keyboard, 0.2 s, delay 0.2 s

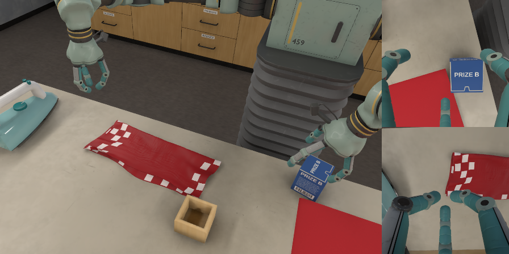R -269 512 720, 0 100 0, 60 0 -80, 19, tips 0 -17 146, 15 9 147, -15 8 147. L 338 550 489, -29 94 18, 19 -13 97, 116, tips 0 66 147, 57 -33 146, -57 -33 147. Camera 699, 4 68 73, 100 -5 0

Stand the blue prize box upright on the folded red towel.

R> x1 L> d19 f4 w1 i1
